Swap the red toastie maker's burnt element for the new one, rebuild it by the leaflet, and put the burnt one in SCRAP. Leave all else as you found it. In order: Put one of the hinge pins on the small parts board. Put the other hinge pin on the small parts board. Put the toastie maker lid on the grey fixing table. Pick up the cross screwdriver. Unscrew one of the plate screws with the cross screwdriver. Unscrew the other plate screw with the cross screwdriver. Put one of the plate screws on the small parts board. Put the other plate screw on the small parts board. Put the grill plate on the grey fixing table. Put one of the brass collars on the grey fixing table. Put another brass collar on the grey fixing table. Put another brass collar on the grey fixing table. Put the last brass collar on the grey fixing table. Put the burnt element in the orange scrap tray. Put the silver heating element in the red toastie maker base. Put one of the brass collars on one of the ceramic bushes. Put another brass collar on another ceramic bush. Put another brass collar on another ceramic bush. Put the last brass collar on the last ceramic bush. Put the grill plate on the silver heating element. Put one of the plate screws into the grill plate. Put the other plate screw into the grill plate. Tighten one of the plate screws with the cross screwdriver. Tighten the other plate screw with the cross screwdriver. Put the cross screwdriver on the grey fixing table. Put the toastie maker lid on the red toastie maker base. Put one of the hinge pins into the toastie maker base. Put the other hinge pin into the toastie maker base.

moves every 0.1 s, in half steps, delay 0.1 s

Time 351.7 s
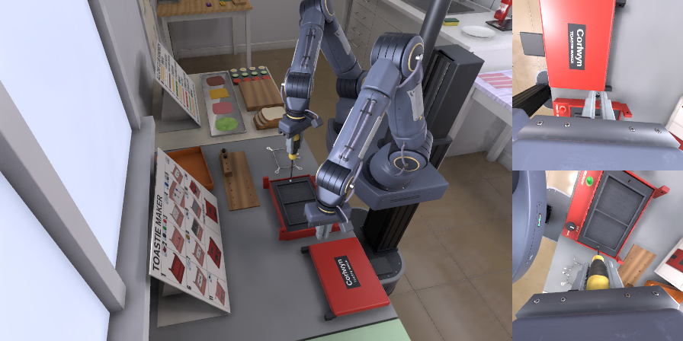C544 R524670451501600499417500444029e543583522 L540690378501600500402501479008e574577424

R500498502500590500500
R502498502500590500500
R500498502500590500500
R502498502500592500500
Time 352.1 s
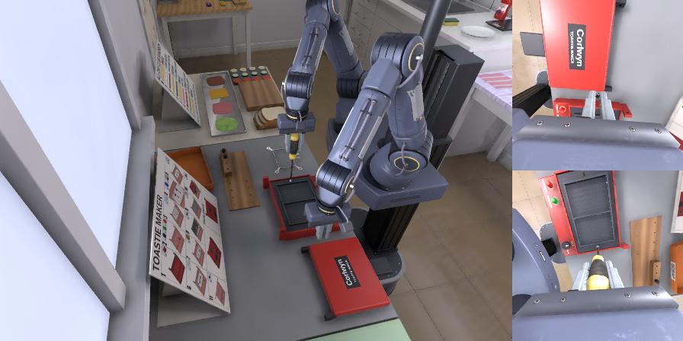C544 R524670451501600499400501504029e548580519 L540690378501600500402501479008e574577424

R502498500500590500500
R502498500500590500500
R500498500500592500500
R500498502500592500500
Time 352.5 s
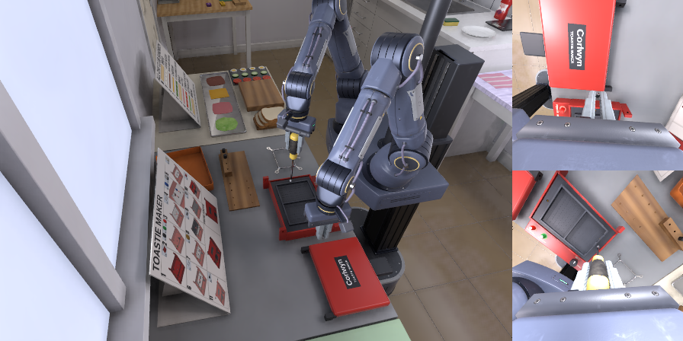C544 R524670451500600499422501562029e552579517 L540690378501600500402501479008e574577424

R502498502500592500500
R506498503500590502500
R504498503500588502500
R500498502500590500500
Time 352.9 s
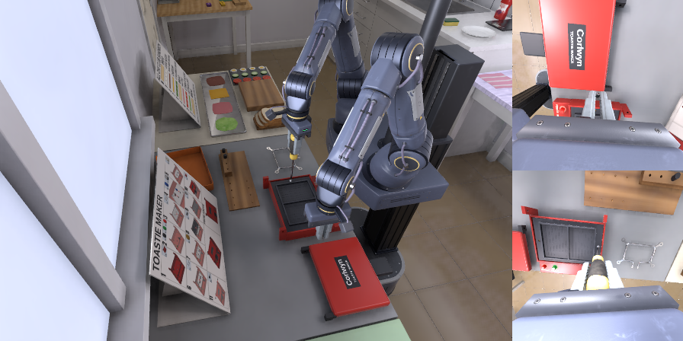C544 R524670451499600499476500597029e557577514 L540690378501600500402501479008e574577424

R499498504498590500500
R502498502500592500500
R502498502500590500500
R502498502500590500500
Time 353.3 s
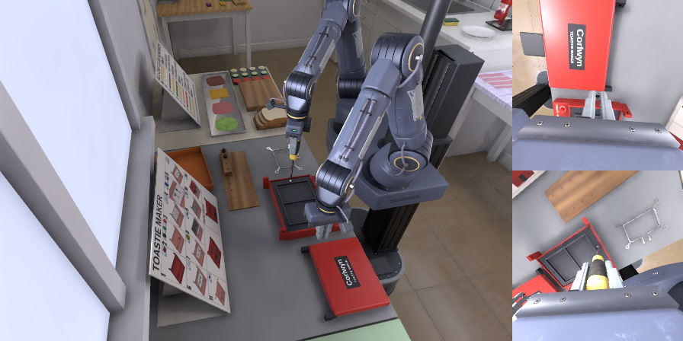C544 R524670450499600500538501592029e561576511 L540690378501600500402501479008e574577424

R502500502500572500500
R502500502500538500500
hold
hold
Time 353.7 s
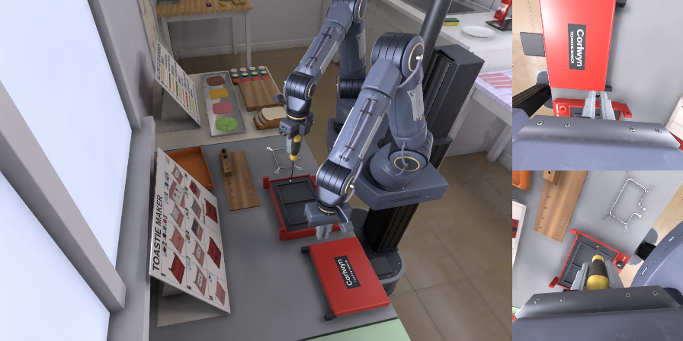C544 R524670451499600501572500569029e563576509 L540690378501600500402501479008e574577424

hold
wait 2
R502500502
R502502502
R502504502
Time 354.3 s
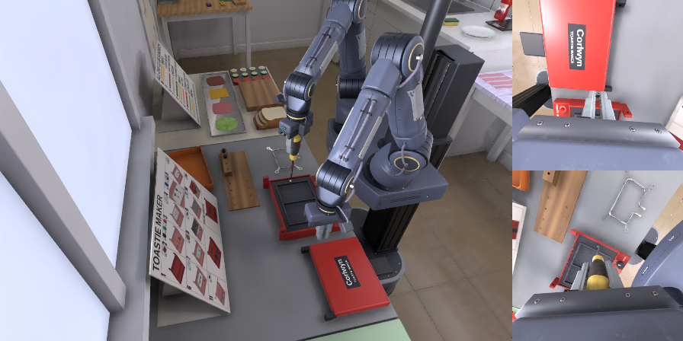C544 R523670451499600500572500570029e563576509 L540690378501600500402501479008e574577424

R502504502
R502504502
R502504500
hold
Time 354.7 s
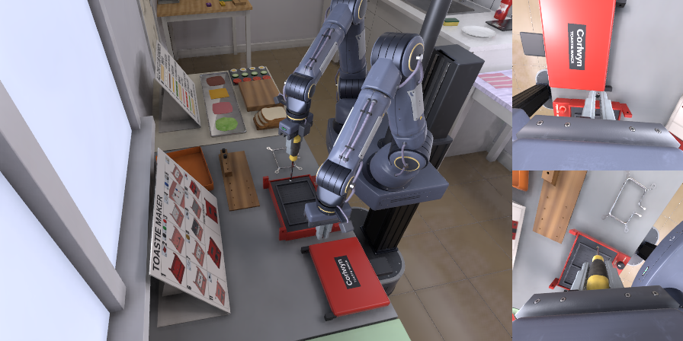C544 R524671451499600501572500570029e563576508 L540690378501600500402501479008e574577424

R502504502
hold
hold
hold
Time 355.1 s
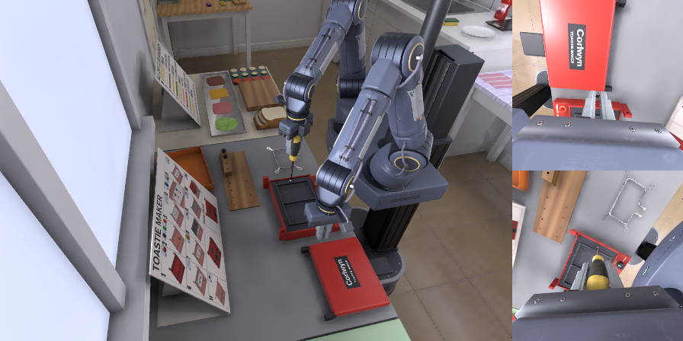C544 R524671451499600501572500570029e563576508 L540690378501600500402501479008e574577424

hold
hold
hold
R502504502
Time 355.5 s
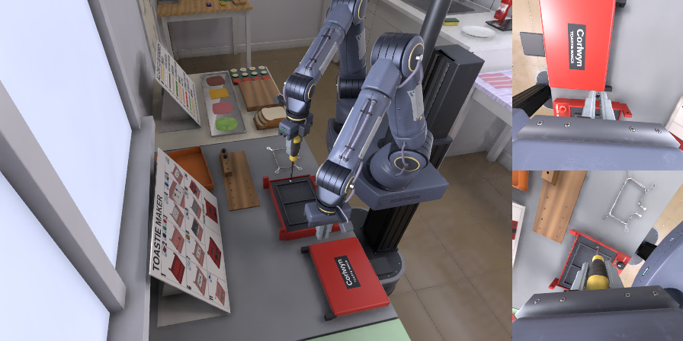C544 R524671451499600501572500570029e563576508 L540690378501600500402501479008e574577424

R502506500500488500500
R502506500500466500500
R502506500500450500500
R501506504498444500500
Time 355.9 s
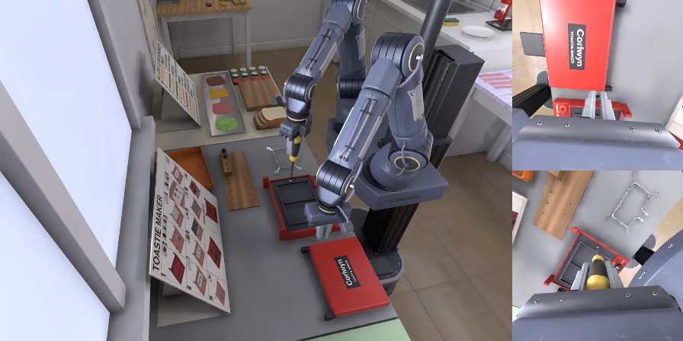C544 R524671450499600501557500582029e562577509 L540690378501600500402501479008e574577424

R501506504498442500500
R501506504498442500500
R502506502500444500500
R502506502500444500500
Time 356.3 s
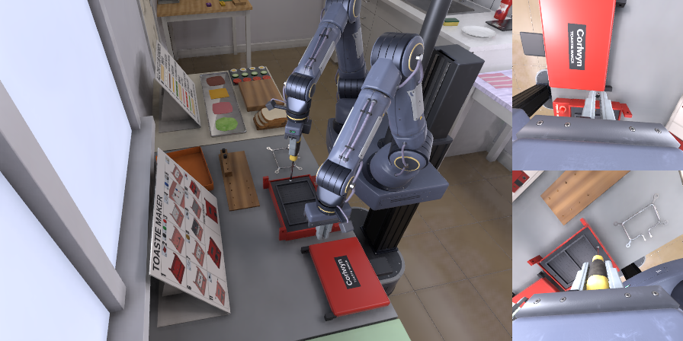C544 R524671451499600499520501598029e559577512 L540690378501600500402501479008e574577424

R502506502500442500500
R502506502500442500500
R502506502500442500500
R502506502500444500500
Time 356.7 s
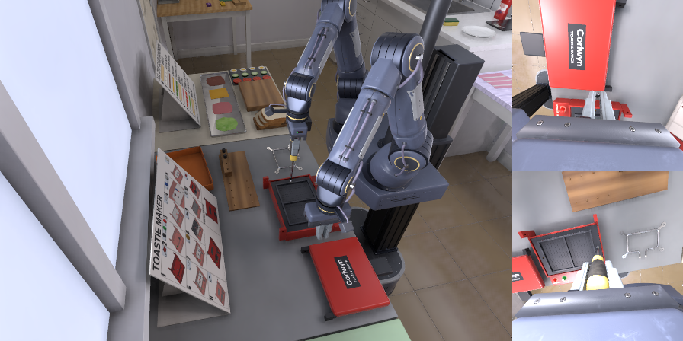C544 R524671451499600499480501598029e556577514 L540690378501600500402501479008e574577424

R504506503500444500500
R504506503500442500500
R504506503500440500500
R500506502500442498500
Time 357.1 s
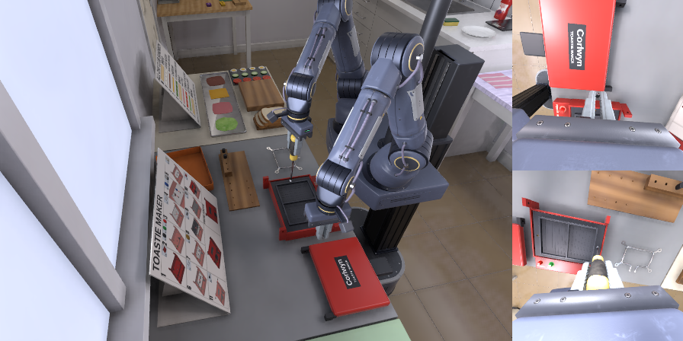C544 R524671451499600499444500583029e553578516 L540690378501600500402501479008e574577424

R500506502500442498500
R502506502500444500500
R502506502500444500500
R502506502500442500500
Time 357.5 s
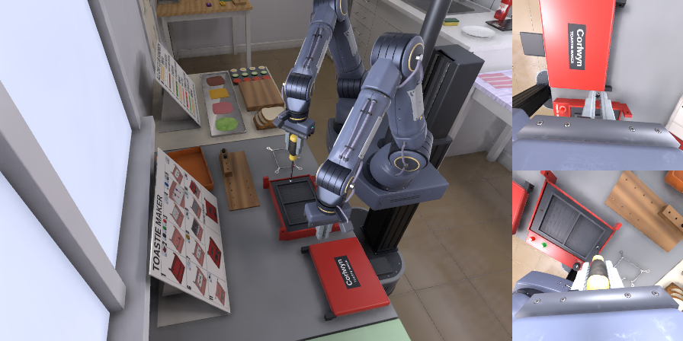C544 R524671451500600499416501554029e550579517 L540690378501600500402501479008e574577424

R502506502500442500500
R502508502500442500500
R502508502500442500500
R502506502500442500500
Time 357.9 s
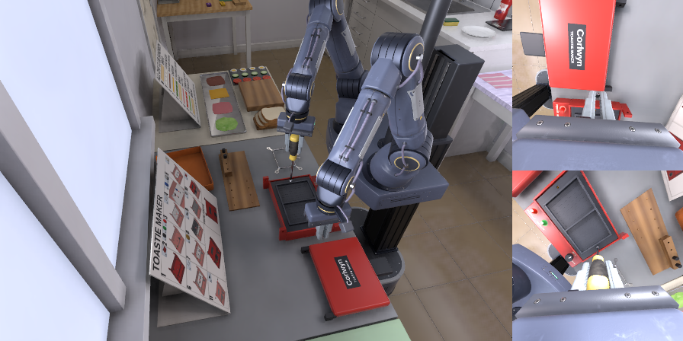C544 R524671451501600499401501517029e547581519 L540690378501600500402501479008e574577424

R502506502500442500500
R502506502500442500500
R502506502500442500500
R501506506498444500500
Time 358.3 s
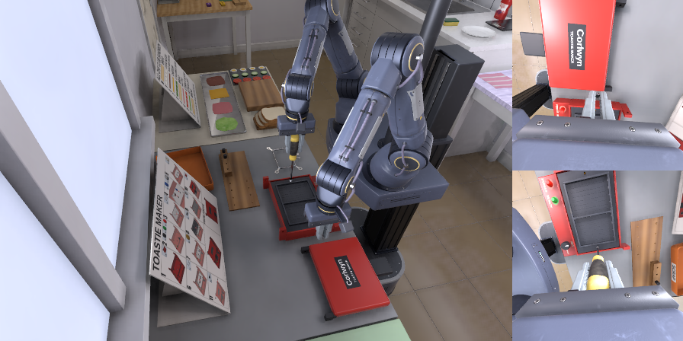C544 R524671451501600499403501477029e545582520 L540690378501600500402501479008e574577424

R501506506498444500500
R502506502500442500500
R502506500502442500500
R502506502500442500500
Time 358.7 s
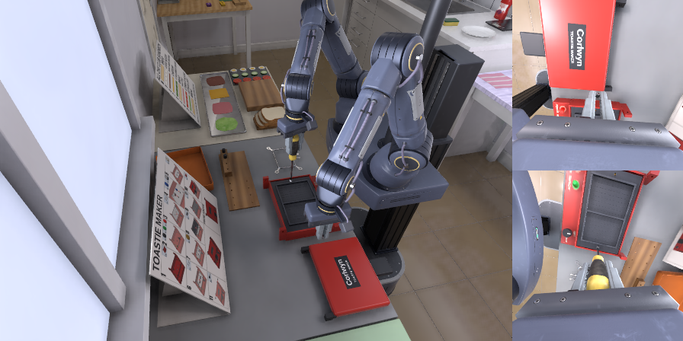C544 R524671451502600500419501441029e542584521 L540690378501600500402501479008e574577424

R501502506498458500500
R501496504
R502496502500502500500
R502496500502508500500
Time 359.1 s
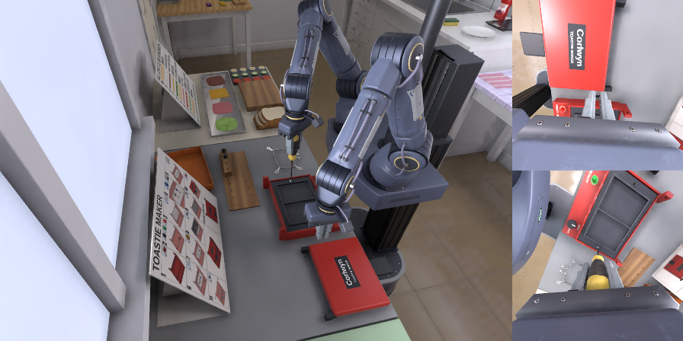C544 R524671452502600499431501428029e541584523 L540690378501600500402501479008e574577424

R502496502500508500500
hold
R501494504
R502494502
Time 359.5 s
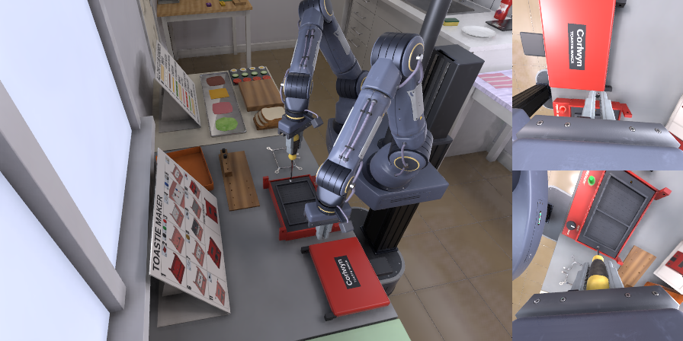C544 R524670452502600499428501431029e541584523 L540690378501600500402501479008e574577424

R502494500
hold
hold
R502498502
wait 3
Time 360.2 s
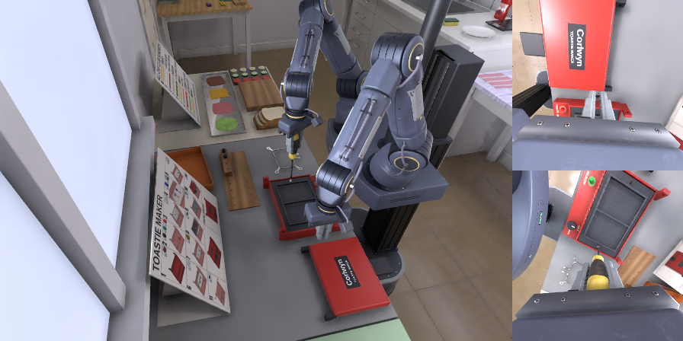C544 R524670452502600499428501430029e541584523 L540690378501600500402501479008e574577424

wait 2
R502500500500520500500
R502500502500554500500
R502498502500580500500
R502496502500588500500
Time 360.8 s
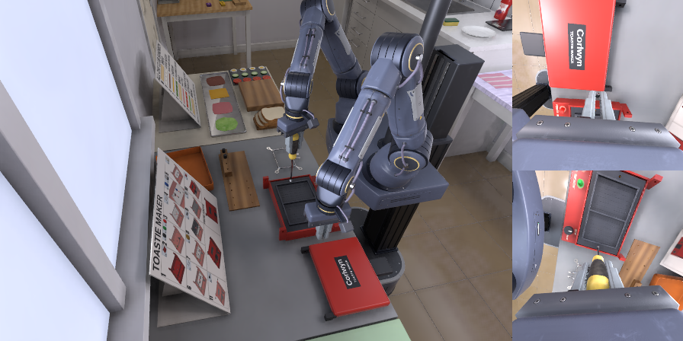C544 R524670452502600499410501456029e543582522 L540690378501600500402501479008e574577424

R502496502500590500500
R502498502500590500500
R502498502500592500500
R500498500502592500500
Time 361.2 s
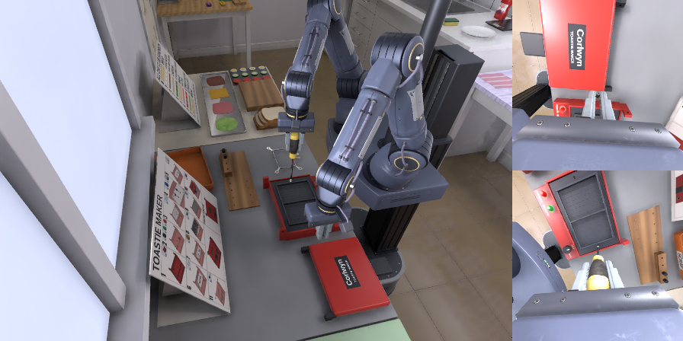C544 R524670452501600498402501519029e548580520 L540690378501600500402501479008e574577424

R500498502500590500500
R502498500500590500500
R502498502500590500500
R502498502500592500500
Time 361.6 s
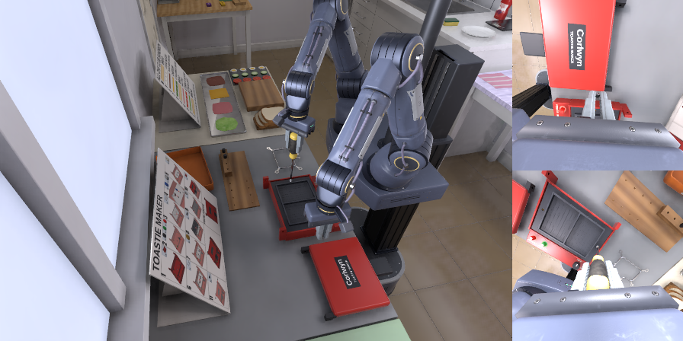C544 R524670451500600499433501574029e553578517 L540690378501600500402501479008e574577424

R500500502500590500500
R502498502500590500500
R502498500500590500500
R504498503500590502500
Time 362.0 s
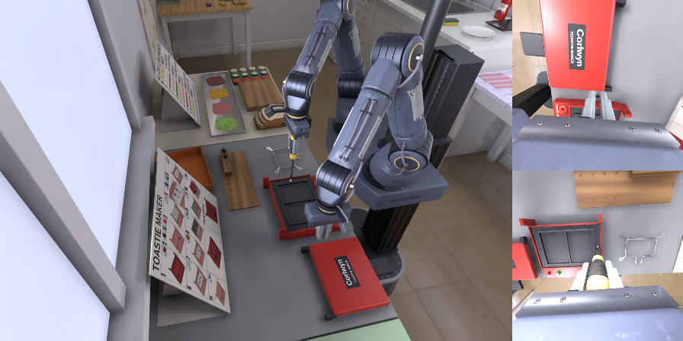C544 R524670451499600499490501599029e557577514 L540690378501600500402501479008e574577424

R504498503500592502500
R502498502500590500500
R502498502500592500500
R502500502500592500500
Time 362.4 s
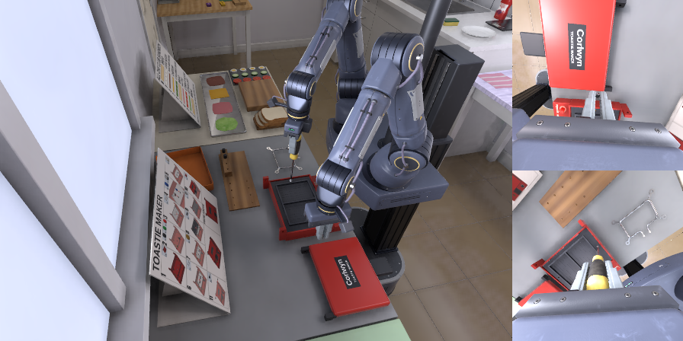C544 R524670451498600500552501585029e562576511 L540690378501600500402501479008e574577424

R502500502500570500500
R502498502500536500500
R502498502500510500500
hold
